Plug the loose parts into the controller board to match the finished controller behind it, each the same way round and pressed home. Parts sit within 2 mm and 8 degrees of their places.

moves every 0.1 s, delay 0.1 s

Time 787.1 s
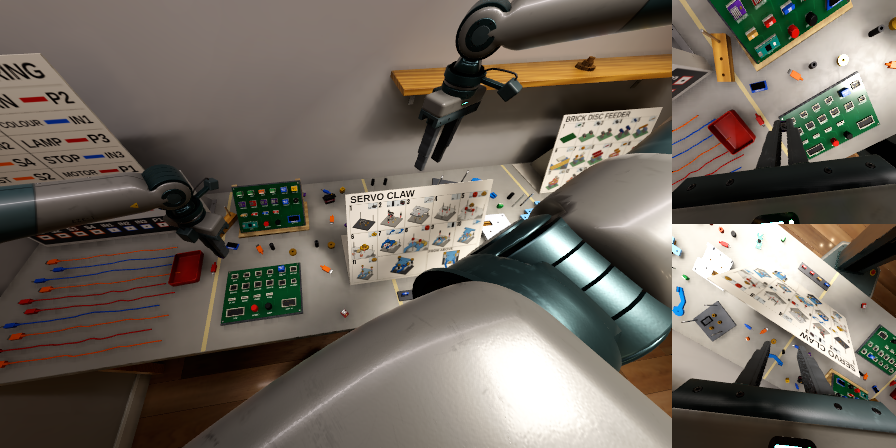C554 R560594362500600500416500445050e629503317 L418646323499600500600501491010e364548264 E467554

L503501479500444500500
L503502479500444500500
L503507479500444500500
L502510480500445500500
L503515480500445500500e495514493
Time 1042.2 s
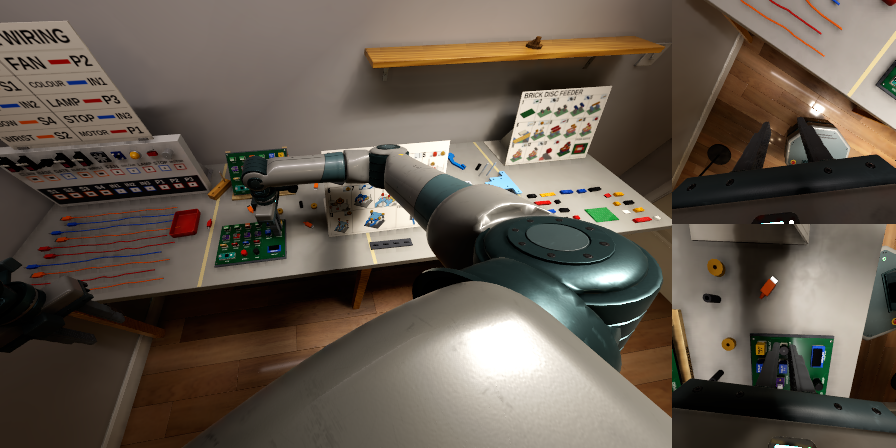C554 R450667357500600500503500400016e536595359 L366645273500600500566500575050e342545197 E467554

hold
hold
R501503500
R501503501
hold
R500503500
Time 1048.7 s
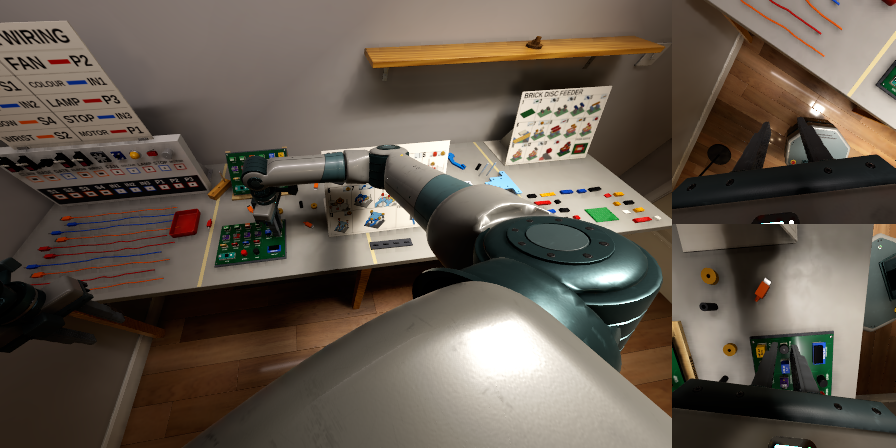C554 R450664357500600500492500400023e535594360 L366645273500600500566500575050e342545197 E467554

R474453496
R457458493500500500526
R441462490
R432465489500500500519
R431466488
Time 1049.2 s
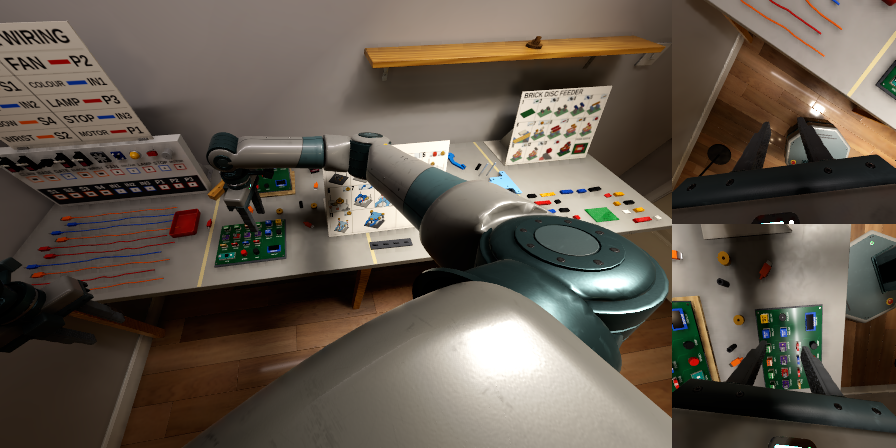C554 R431646355500600500492500400083e516585358 L366645273500600500566500575050e342545197 E467554

R436469489500500501507
R450474491
R467481494e464482486
R484489497
R494494500
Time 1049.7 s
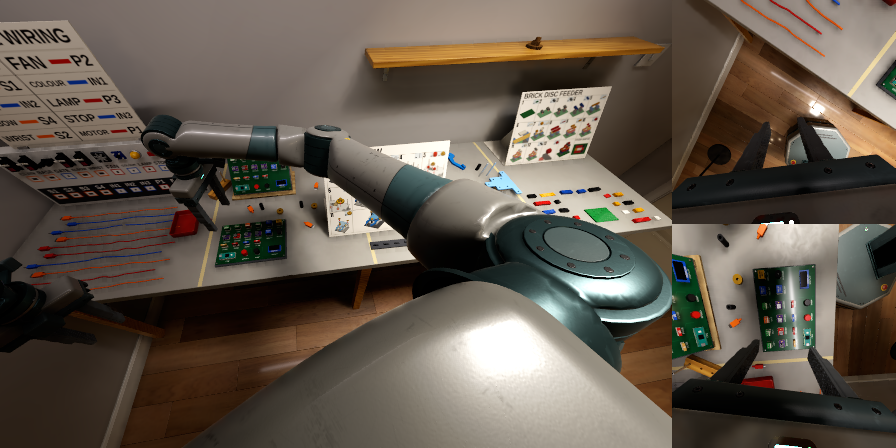C554 R411636351500600499492499400090e496577352 L366645273500600500566500575050e343545198 E467554

hold
hold
hold
hold
hold
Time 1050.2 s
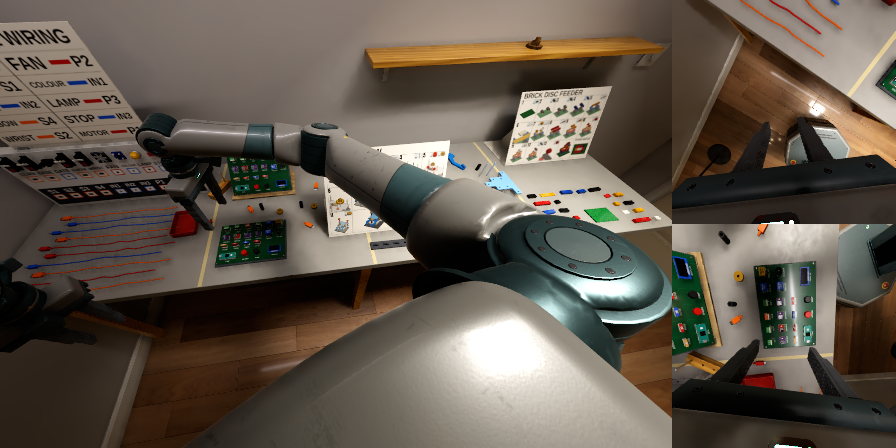C554 R410636351500600500492500400090e496577352 L366645273500600500566500575050e343545198 E467554

hold
hold
hold
hold
hold
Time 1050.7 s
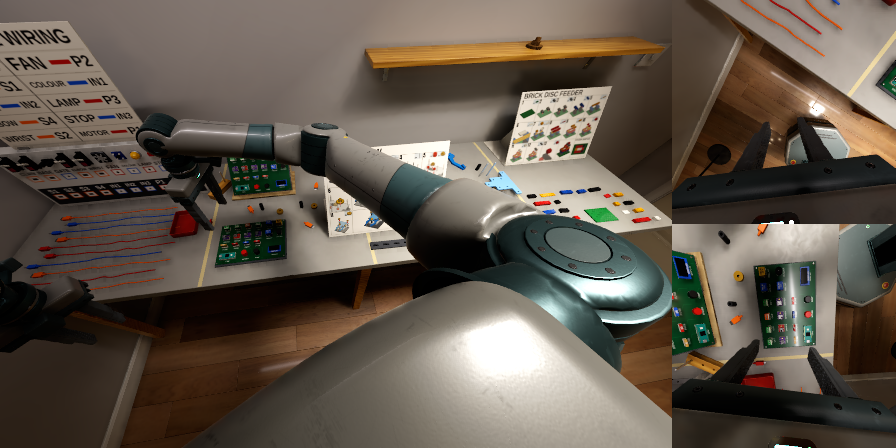C554 R410636352500600500492500400090e496577352 L366645273500600500566500575050e342545198 E467554

done
